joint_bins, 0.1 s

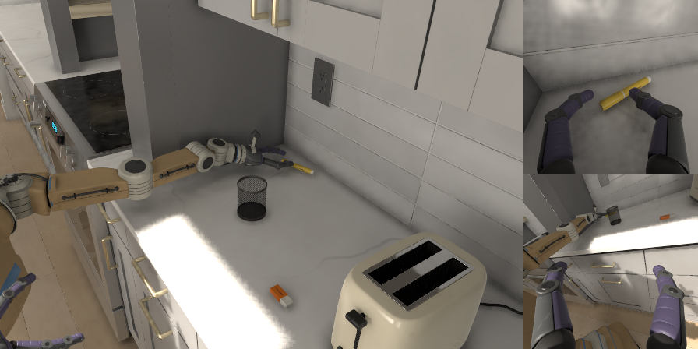R joints 95 50 -56 145 -45 -11 -125, 340 -25 111, 36 90 -26, 82 -43 -37, 126, tips 0 -74 146, 0 74 147. L joints 92 28 82 30 12 -31 3, 654 763 28, 86 46 -23, 47 -88 -1, 53, tips 0 36 146, 0 -34 147. Torso joints 332. Camera 797 -495 741, -15 84 -53, 98 19 3

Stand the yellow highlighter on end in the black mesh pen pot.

128 128 128 128 128 128 128 255 128 128 128 128 128 128 126 128 130 128 126 128 128 107 128 131 128 128 124 128 128
